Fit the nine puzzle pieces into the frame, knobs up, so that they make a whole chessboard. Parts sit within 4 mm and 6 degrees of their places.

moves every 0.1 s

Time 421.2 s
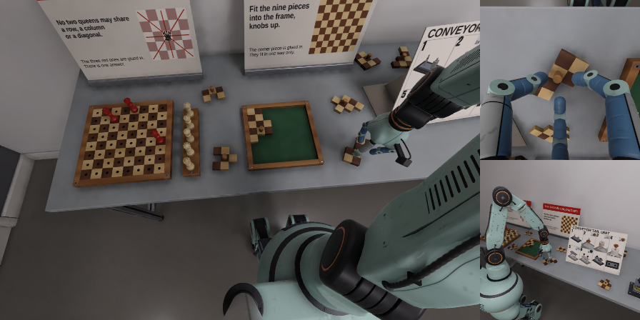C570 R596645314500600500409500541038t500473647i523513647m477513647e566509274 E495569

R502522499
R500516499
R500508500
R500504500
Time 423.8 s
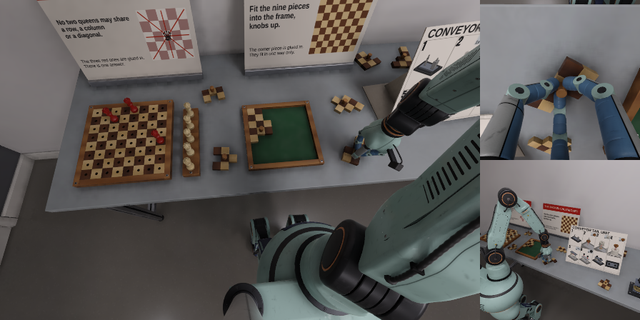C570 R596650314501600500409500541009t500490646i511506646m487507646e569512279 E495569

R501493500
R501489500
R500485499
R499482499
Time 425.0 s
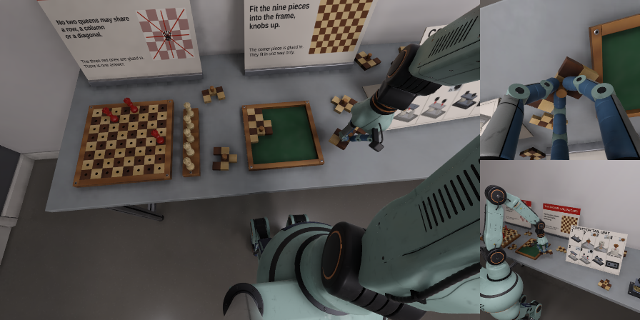C570 R581636321501600500424501565009t500490646i511507646m487507646e559507269 E495569

R469499516501519501500
R469499516501519501500
R468499516500518501500
R468499517500518501500
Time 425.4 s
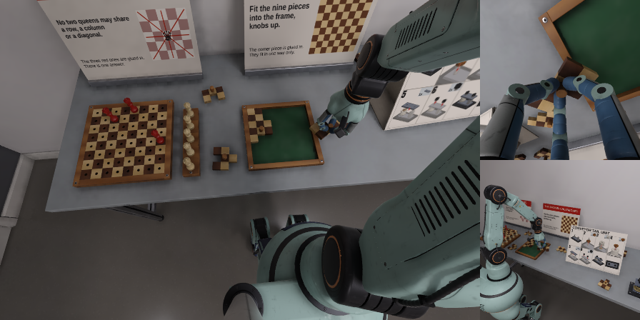C570 R569635327501600501441500581009t500490646i511507646m487507647e556507271 E495569

R468500517501518500500
R468500517501518500500
R468500516501518501500
R469500516501518501500
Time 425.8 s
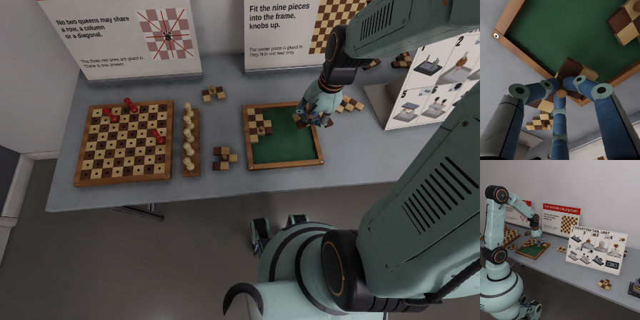C570 R553635335502600501468500595009t500490646i511507646m487507647e553509275 E495569

R469500516501518501500
R468500516500517501500
R468500516500512501500
R470501516501506501500
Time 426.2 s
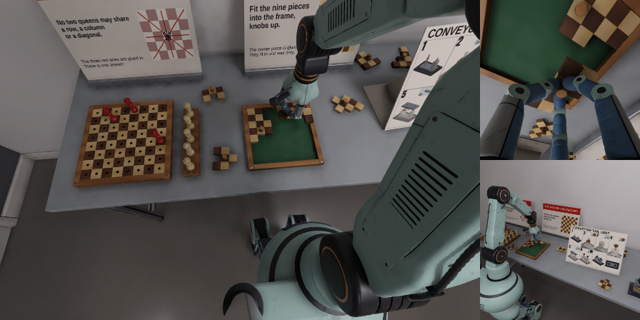C570 R539635341502600501491499600009t500490646i511507646m487507647e548512280 E495569

R474505514
R480509511t500509495i486494492m515492491
R489514507500500500500
R496517502
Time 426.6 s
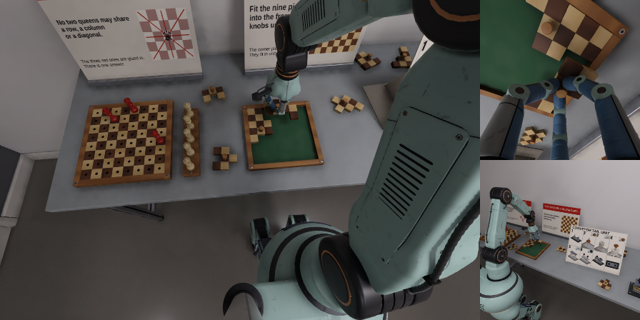C570 R530639346502600501493499600009t500490646i511507646m487507646e545515286 E495569

R499515500
R499511500
R500508500
R500505500
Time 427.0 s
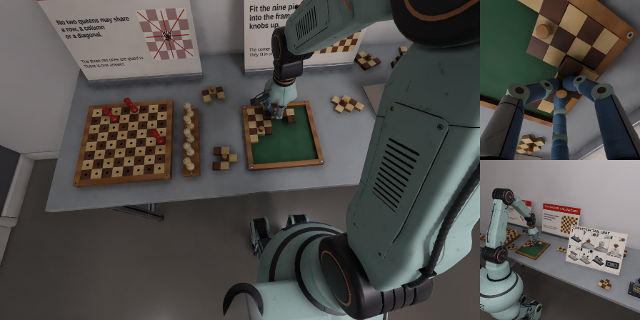C570 R530644346501600501493499600009t500490646i511507646m487507646e544517289 E495569

R500502500
hold
R500500500
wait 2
R501500500501499500500
R501501500
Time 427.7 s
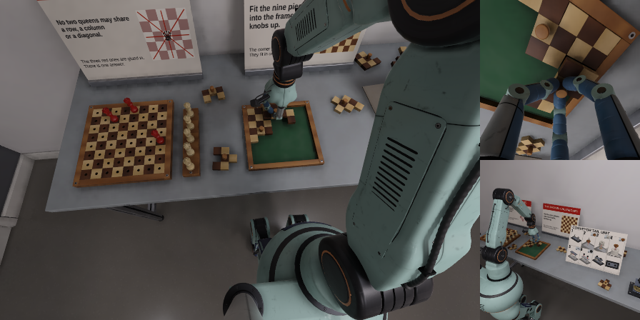C570 R530645346501600502493498600009t500490646i511507646m487507646e544518289 E495569

hold
R500502500
R500503500
R499504500
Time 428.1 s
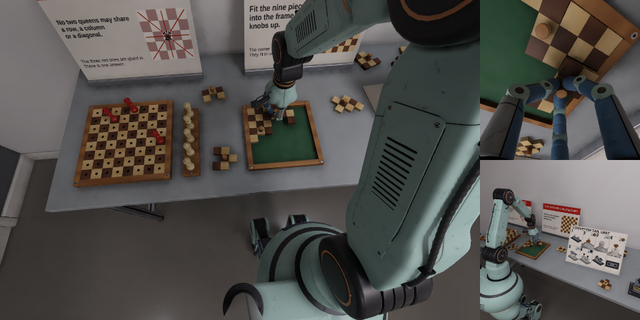C570 R530646346501600502492498600009t500490646i511507646m487507646e544518290 E495569

R499504500i486495492m515493491
R500503500
R500502500
hold
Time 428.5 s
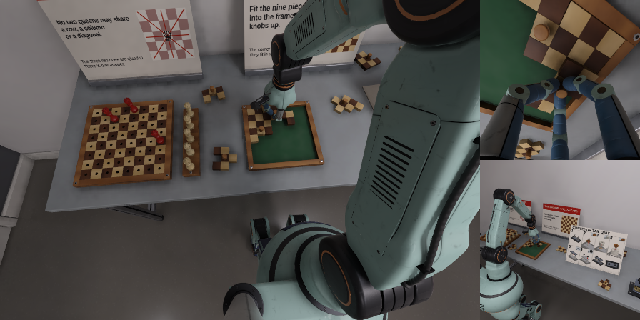C570 R530647346501600502492498600009t500491646i511507646m487507646e543519291 E495569

hold
hold
R501502499
R501503499t499508496
R500504500
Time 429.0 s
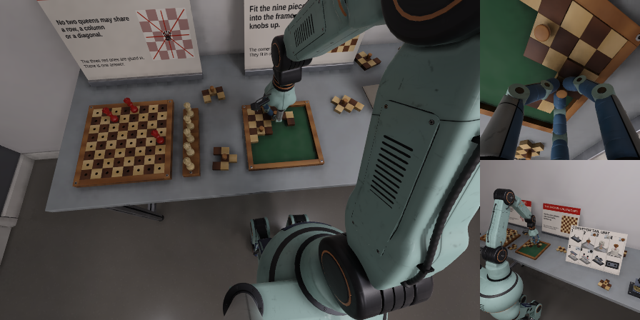C570 R530648346501600502492498600009t500491646i511507646m487507646e543519291 E495569

R500504500
hold
hold
R500500500
hold
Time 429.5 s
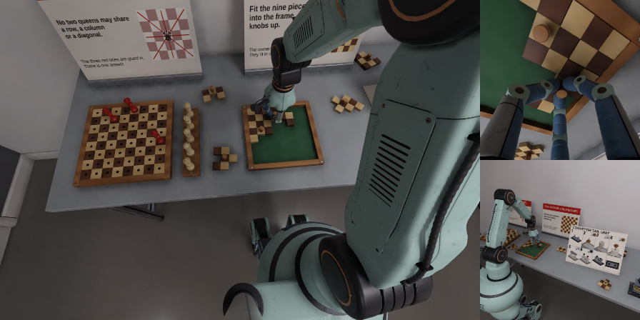C570 R530649346501600502492498600009t500491646i511507646m487507646e543519292 E495569

hold
hold
R499500501
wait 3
Rt500504498i493497496m508496496
Rt500499500i499500500m501500500
Rt500498500i502501500m498501500
Rt500496500i503502500m497502500
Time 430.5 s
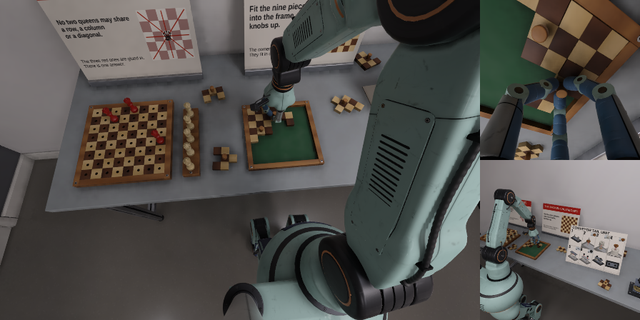C570 R530649346501600502492498600012t500489646i512507647m486508647e543519292 E495569

Rt500488500i509505500m491505500
Rt500485500i513507500m488507500
Ri510505500m493505500
Rt500494500i508504500m498502500
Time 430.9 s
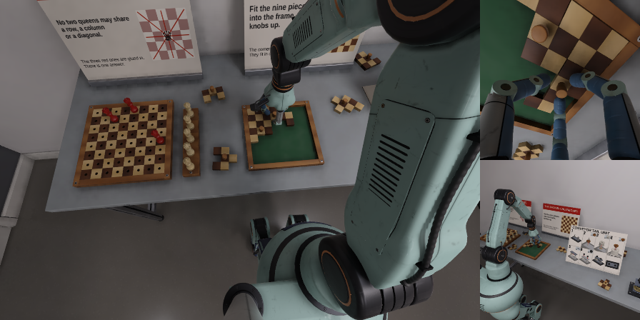C570 R530649346501600502492498600033t500477646i520512646m477513647e543519292 E495569

hold
Ri501501500m501499500
Ri499500500
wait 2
R500497500
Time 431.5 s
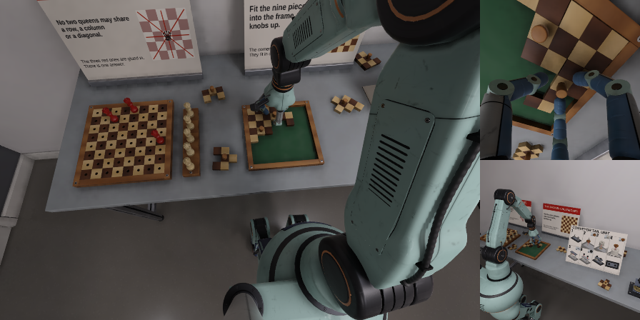C570 R530649346501600502492498600038t500473646i524514646m477513647e543519292 E495569

R500494500
R500489500i499499500
R499483500
R494478502500499500500
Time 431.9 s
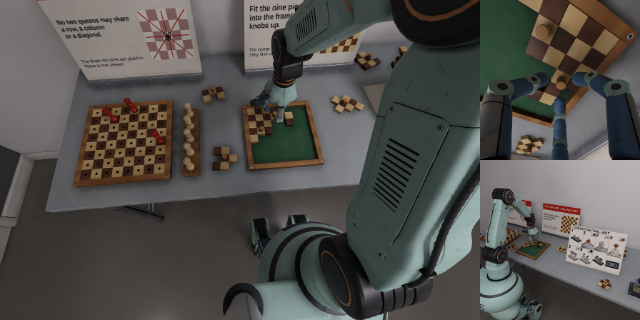C570 R529643347501600502492498600037t500473646i523514646m477513647e544517289 E495569

R488476506500498501500
R477484513500493500500i500500501
R467494519499487500500
R462500521499483500500
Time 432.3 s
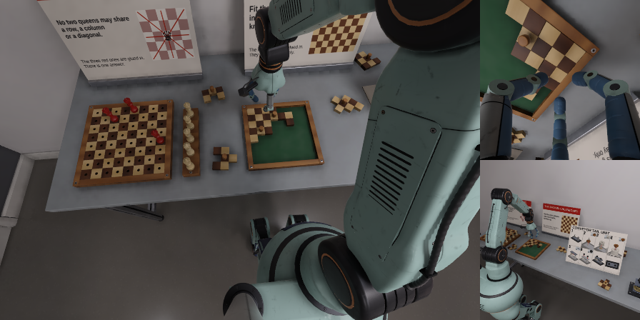C570 R518638352501600502479499598037t500473646i523514647m477513647e541518288 E495569

R462500521499483501500
R462499521500483501500
R462499521500483501500
R462500520500483500500
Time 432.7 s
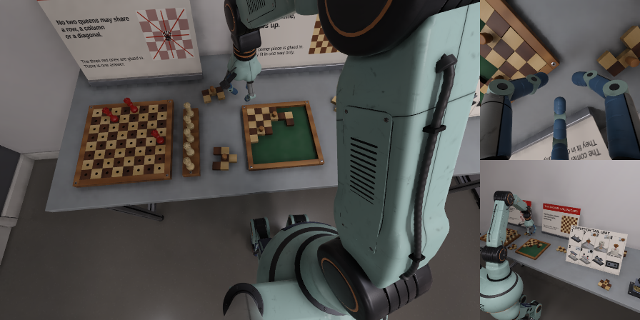C570 R502637361500600501454499589037t500473646i523513647m477513647e533524295 E495569

R462501520500483500500
R461501521500483501500
R463501522500484501500
R464502521500486501500
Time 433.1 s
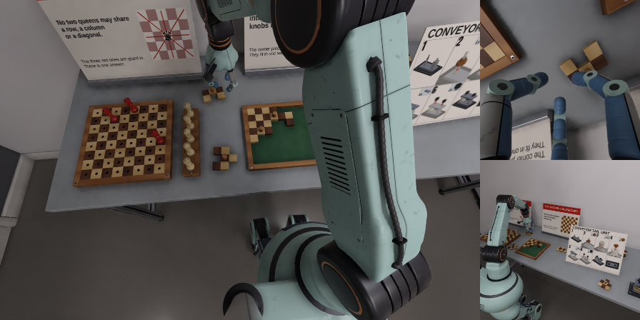C570 R487637369500600500436500577037t500473646i523513647m477513647e525534302 E495569

R465505519500489501500
R474515514500494500500
R485524508
R494525503
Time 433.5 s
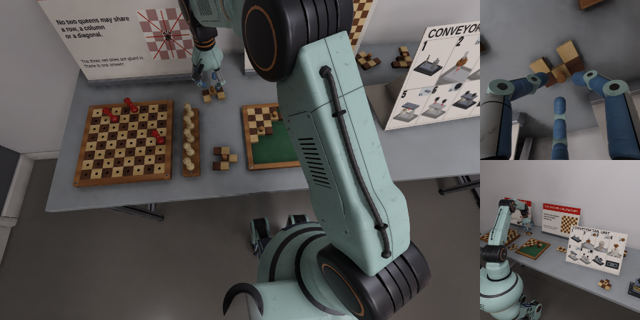C570 R476643375500600499428501570037t500473646i523513647m477513647e517545308 E495569

R499520501501500501500
R500514500
R500508501
R500504500
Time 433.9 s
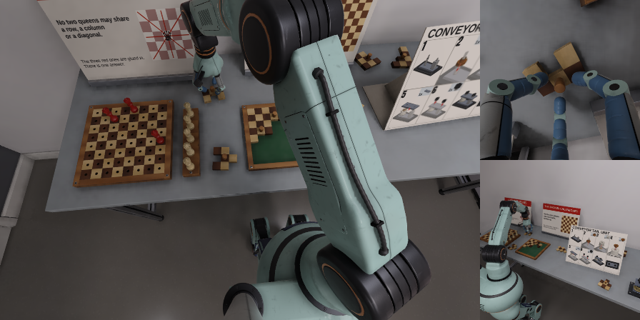C570 R475650376499600500428499570037t500473646i523513647m477513647e516548309 E495569

hold
R500500500
hold
Rt500504500i495497500m504498500
hold
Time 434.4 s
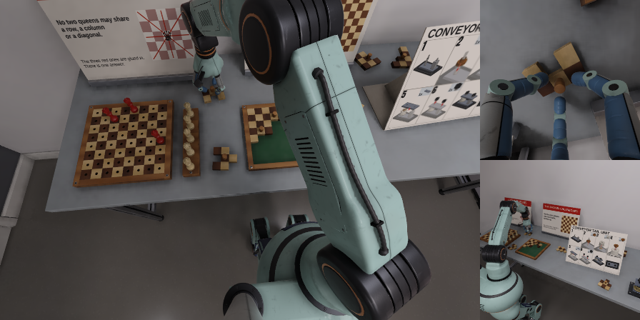C570 R475650375499600500428499570034t500475646i521512647m478513647e516548309 E495569

Rt500504500i495497500m504498500
Rt500504500i495497499m504498500
Rt500504500i495497499m504498500
Rt500504500i495497500m504497500
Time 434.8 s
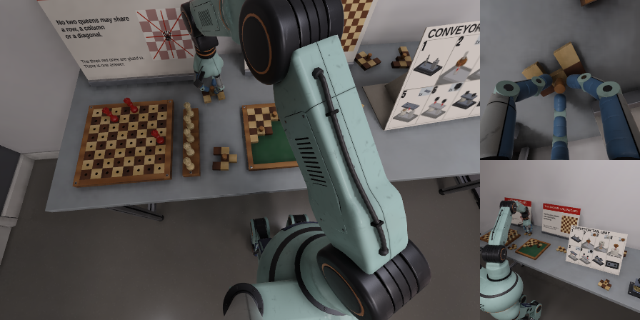C570 R475650375499600500428499570023t500480646i516509646m483510647e516548309 E495569

Rt500504500i496498500m504497500
Rt500504500i496498500m504497500
Rt500504500i495497500m505498500
Rt500505500m505498500
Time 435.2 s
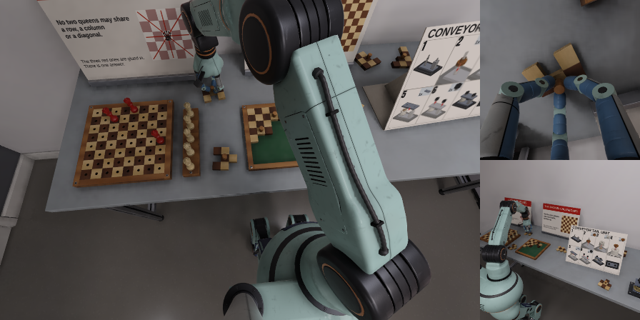C570 R475650375499600500428499570014t500484647i512507647m487507647e516548309 E495569

Rt500499500i500499500m505498500
Ri501500499m505497500
Rt500503499i496497498m502498499
Rt500509497i490494495m506496496
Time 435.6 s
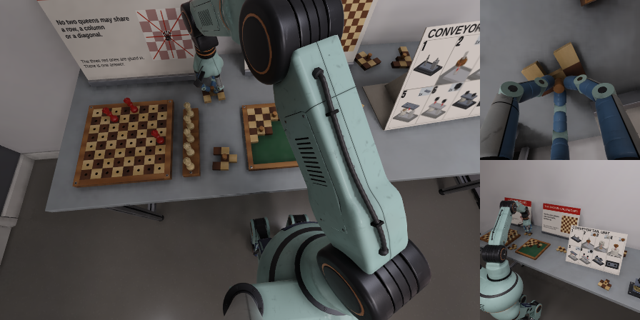C570 R475650376499600500428499570011t500484647i512507647m491506647e516548309 E495569

Rt500511496i487493494m507495495
Rm508495495
R500499500i490492494m508495495
R500498500
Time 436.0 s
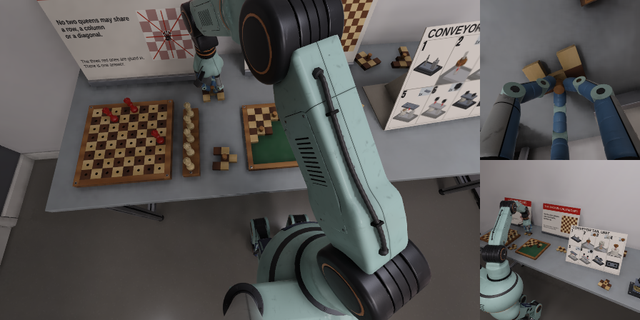C570 R475650375499600500428499570009t500485647i510508647m491505647e516548309 E495569

R500496500
R500494500
R500492500i491491495
R499490500
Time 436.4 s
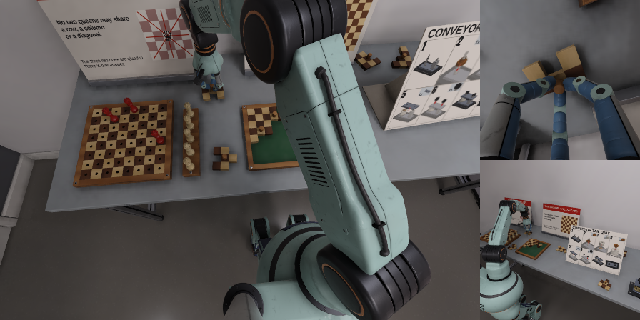C570 R475647375499600500428499570009t500485647i510507647m491505646e517547309 E495569

R499487500
R500485500
R501483500
R501481499
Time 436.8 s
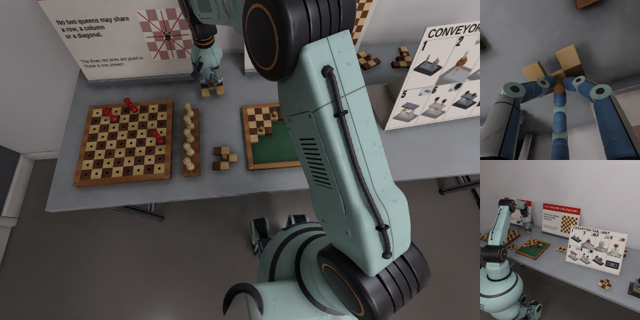C570 R475642375499600500428499570009t500485647i510507647m491505646e518545307 E495569

R503481494500496500500i492490494
R507485488500491500500
R510491482500487500500
R512497478499484500500
